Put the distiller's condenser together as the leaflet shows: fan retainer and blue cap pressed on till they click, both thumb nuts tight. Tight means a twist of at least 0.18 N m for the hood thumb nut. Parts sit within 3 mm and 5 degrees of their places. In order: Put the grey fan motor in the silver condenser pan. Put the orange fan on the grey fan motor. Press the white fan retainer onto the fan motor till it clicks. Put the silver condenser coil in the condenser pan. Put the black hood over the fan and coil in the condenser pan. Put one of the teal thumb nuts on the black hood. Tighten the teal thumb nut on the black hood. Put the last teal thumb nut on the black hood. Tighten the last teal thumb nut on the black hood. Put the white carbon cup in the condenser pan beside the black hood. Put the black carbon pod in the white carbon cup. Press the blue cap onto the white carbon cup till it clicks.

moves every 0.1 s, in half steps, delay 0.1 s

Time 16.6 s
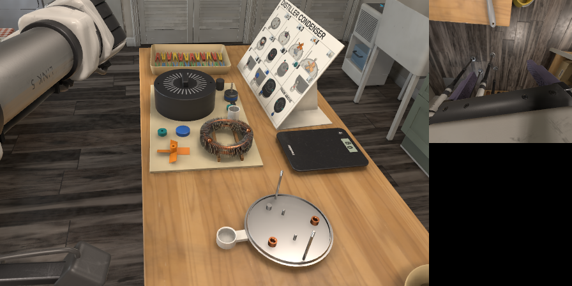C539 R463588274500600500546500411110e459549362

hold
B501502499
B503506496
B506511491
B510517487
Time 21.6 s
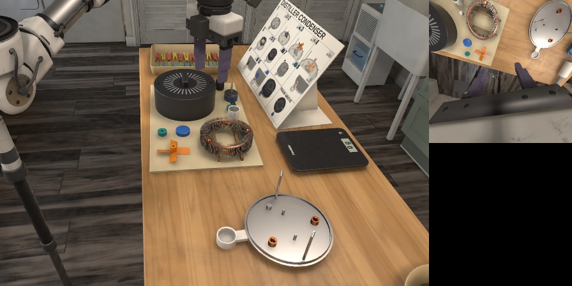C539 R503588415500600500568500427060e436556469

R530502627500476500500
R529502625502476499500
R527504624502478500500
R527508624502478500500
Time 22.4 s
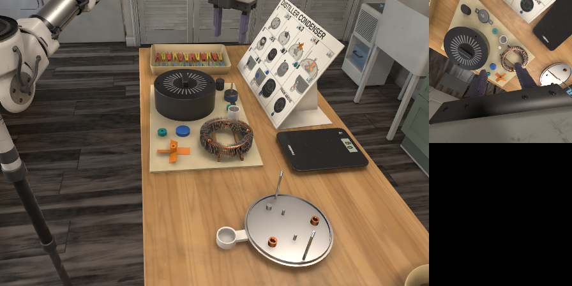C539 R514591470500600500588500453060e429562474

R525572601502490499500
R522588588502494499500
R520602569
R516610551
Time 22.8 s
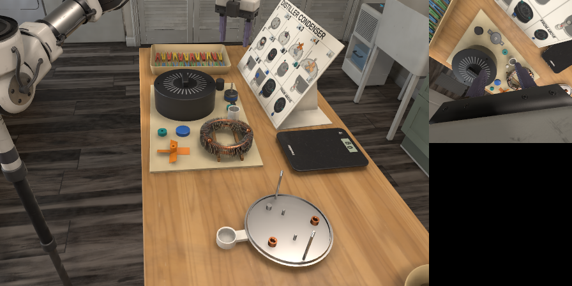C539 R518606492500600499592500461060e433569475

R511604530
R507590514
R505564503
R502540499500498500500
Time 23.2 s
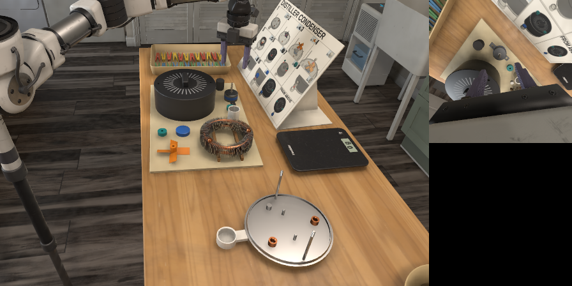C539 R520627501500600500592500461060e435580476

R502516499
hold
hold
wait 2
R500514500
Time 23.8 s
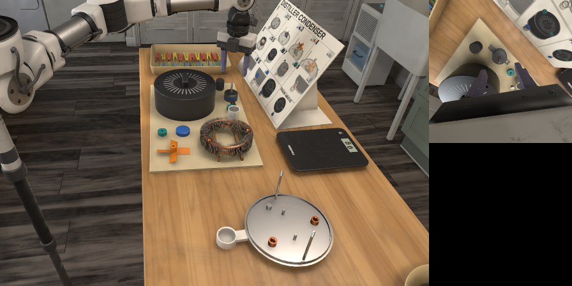C539 R521633501500600500592500462060e435582476

R500530502
R499550504
R499562504
R500570502
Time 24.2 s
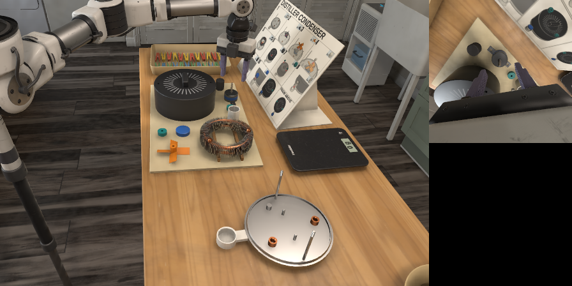C539 R521639501500600500592500462060e435585476

R500570500
R500558500
R500540500
R500520500
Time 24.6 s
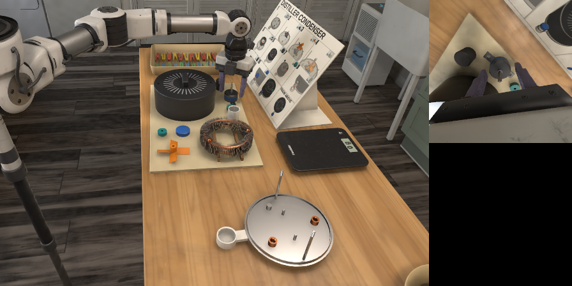C539 R521653502500600500592500462060e435592476

R500506500
hold
R500500500500500500460
R500500500500500500460
R500500500500500500460
hold
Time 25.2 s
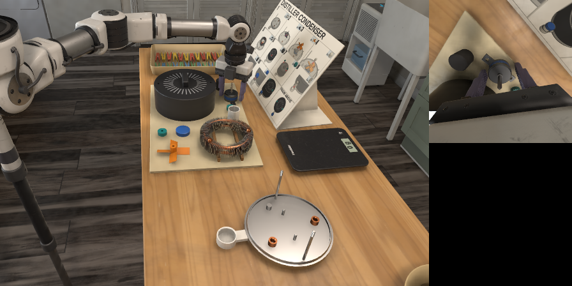C539 R521656502500600500592500462060e435594476

hold
R500500500500500500460
R500500500500500500490
R500500500500500500490
R500500500500500500490
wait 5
R500484498
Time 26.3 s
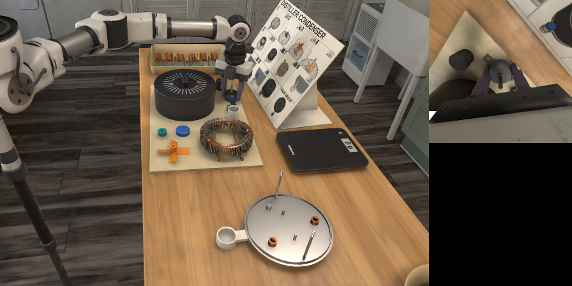C539 R521656502500600500592500462044e435594476

R501466496
R503440486
R505424472
R511418447
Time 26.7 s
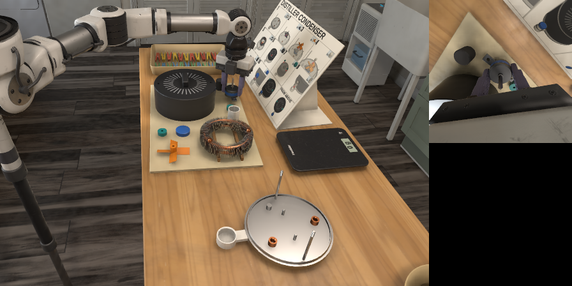C539 R521649500500600500592500462044e434590476

R515422423
R518434401500500500500
R521448392
R524464386
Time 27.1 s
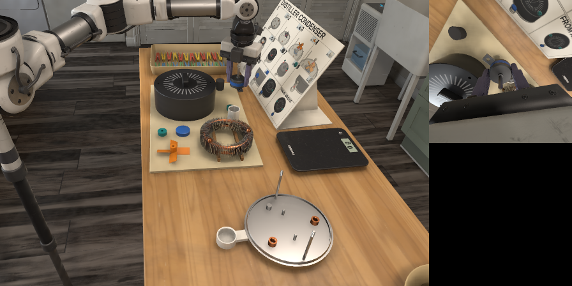C539 R524633485500600500592500462044e435582476

R524474384
R523482382500498500500
R523488380
R523492380
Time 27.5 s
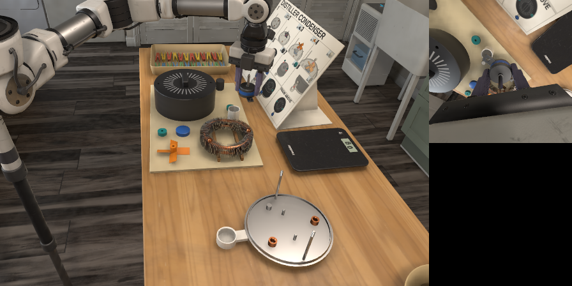C539 R529627460500600501593500462044e441578473

R523496380e548502473
R523498380498498500500
R521500380
R523498382
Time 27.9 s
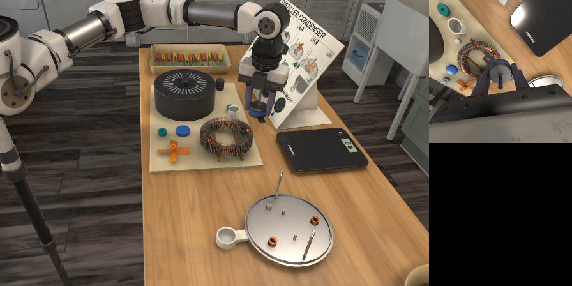C539 R535626434500600500593500463044e452578467

R523498382
R523498380500498500500
R523500380
R523500380
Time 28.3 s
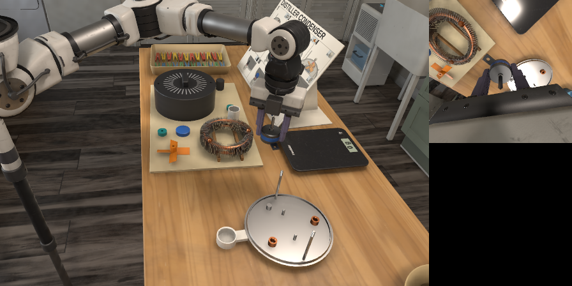C539 R540626408500600500593500464044e465576456

R523498382
R523498382
R522504386
R517536416
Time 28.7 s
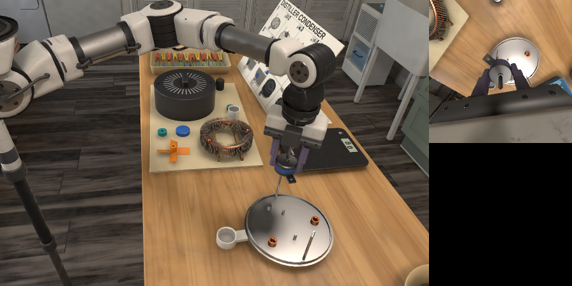C539 R545626382500600500594500465044e477576441

R510570451
R502582482
R499576496
R498554500
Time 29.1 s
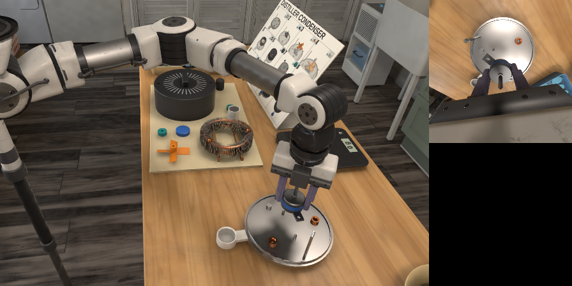C539 R548638370500600500594500465044e483581432

R500534500
R500514502
hold
hold
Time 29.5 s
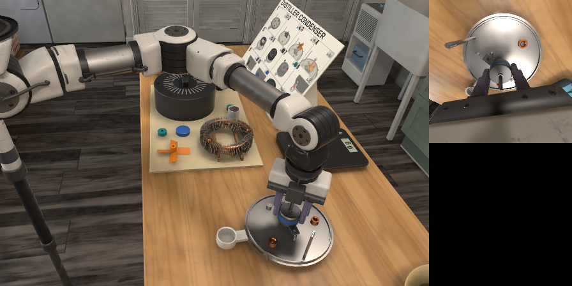C539 R548647370500600500594500465044e483586432

R500498500
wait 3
R502500500
R504504499500502500500
R506506499
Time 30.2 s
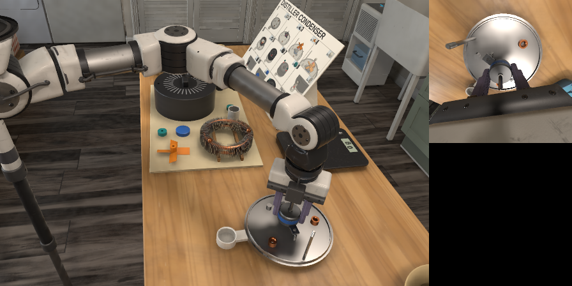C539 R548647370500600500594500465044e483586432

R506506499500502500500
R506506499
R502508499
R500510500
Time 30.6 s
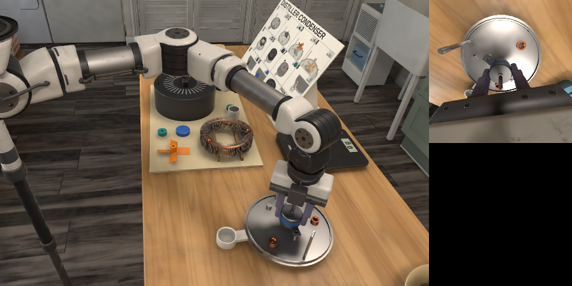C539 R549648370500600500593500463044e484587431

R500510500
R500508500
R500508500
R500510500
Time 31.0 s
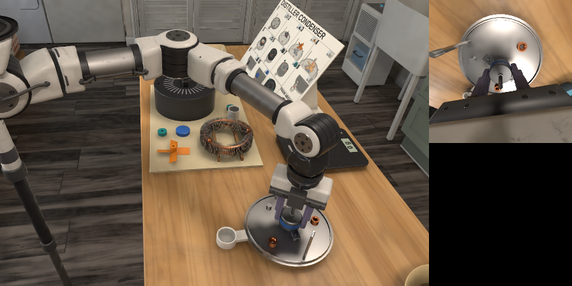C539 R549651370500600500593500463044e484588431

R500510500
R500508500
R500508500
R500508500
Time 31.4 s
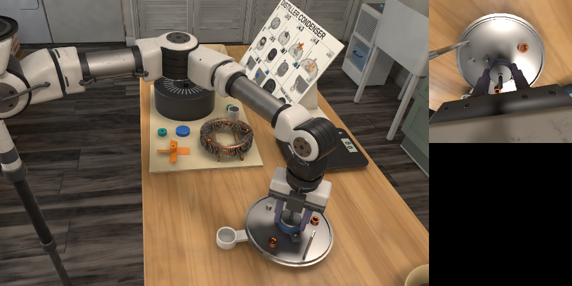C539 R549653370500600500593500463044e484589431

hold
hold
R500502500500502500515
R500502500500500500513
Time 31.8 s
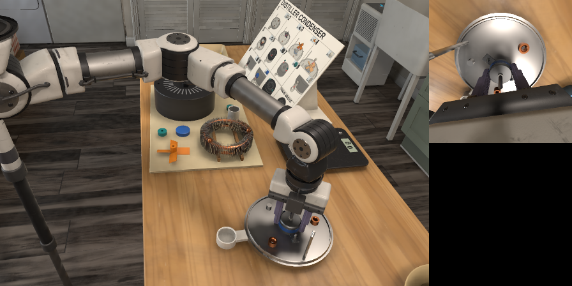C539 R549654370500600500593500463044e484589431

hold
hold
hold
hold
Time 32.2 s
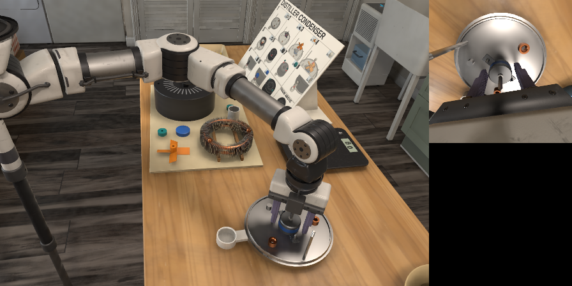C539 R549654370500600500593500463057e484589431

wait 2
R500484500
R500466500
R498442501
R494426507e496472507
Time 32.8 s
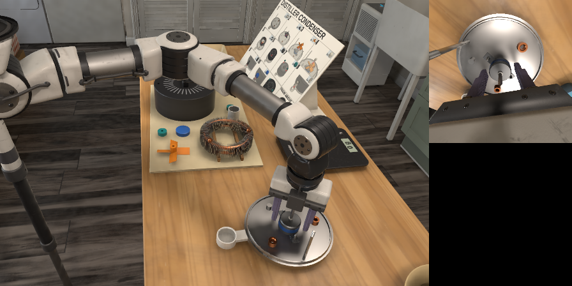C539 R549651370500600500593500463057e484588431

R476414521e483462529
R455414538500500500478e469458550
R434432558
R419458571
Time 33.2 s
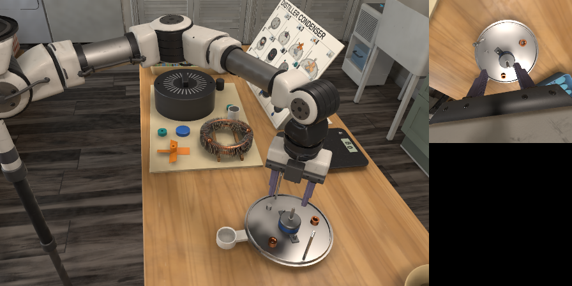C539 R544633374501600500593499463057e480580437

R413480577
R408494580
R406500580
R406500580
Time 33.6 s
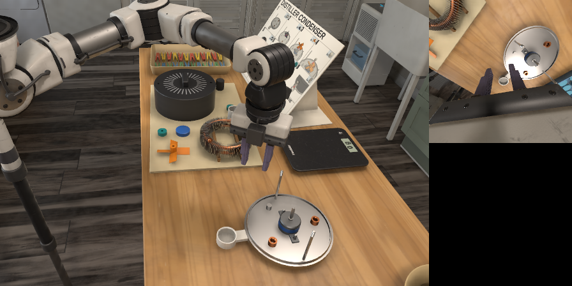C539 R526628390501600500593499463035e465576456

R408502580
R408506580
R406508580
R407514578
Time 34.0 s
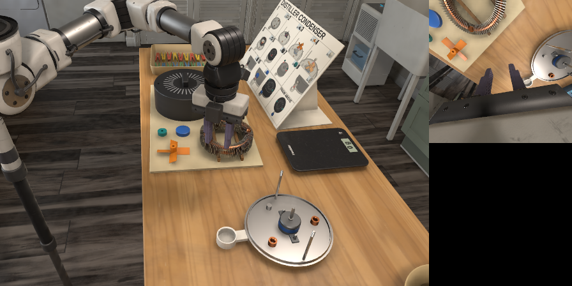C539 R506628407501600500593499463035e444577472

R411522577
R419532571
R435542556e404536522
R451546539
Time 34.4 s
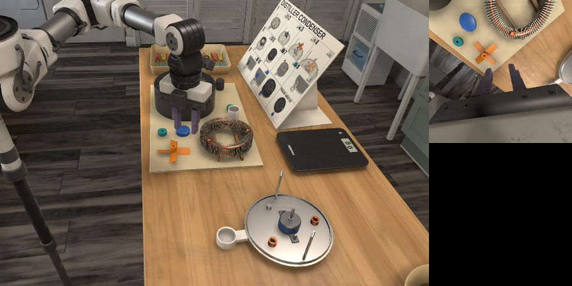C539 R487632423501600500593499463035e418581481

R474540522
R490530508
R498516501
hold
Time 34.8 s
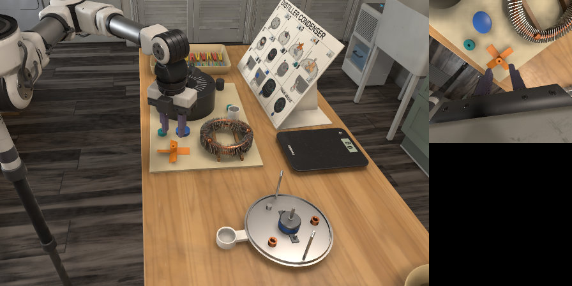C539 R480641428500600500593500463035e408587482

hold
hold
hold
R500512502
R499526504
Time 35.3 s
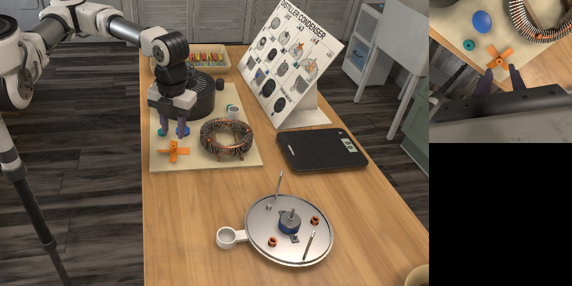C539 R480642428500600500593500463035e408587482

R497540503
R497548503
R500546502
R500534500
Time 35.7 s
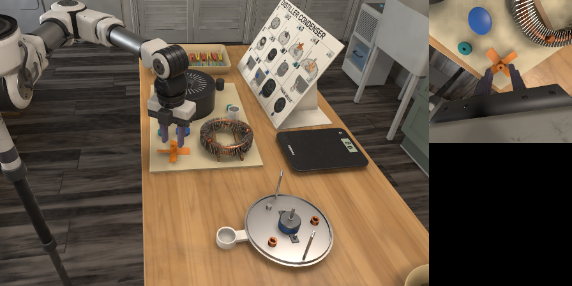C539 R480651429500600500593500463035e407591482

R500518500
R500506500
hold
R500500500498500500464
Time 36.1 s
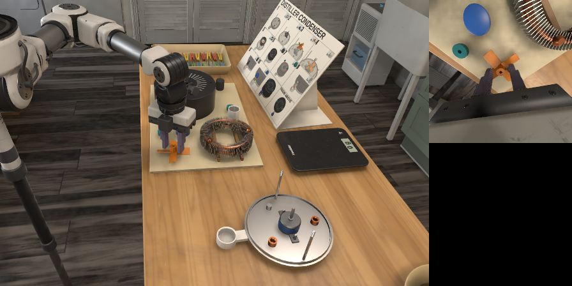C539 R480654429500600500593500463035e407593482

hold
hold
hold
hold
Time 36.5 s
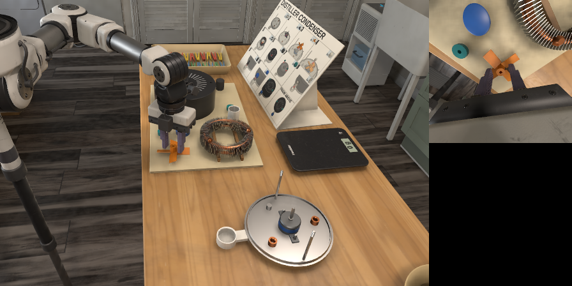C539 R480654429500600500593500463029e407593482

hold
hold
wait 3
R500482498
R503462497
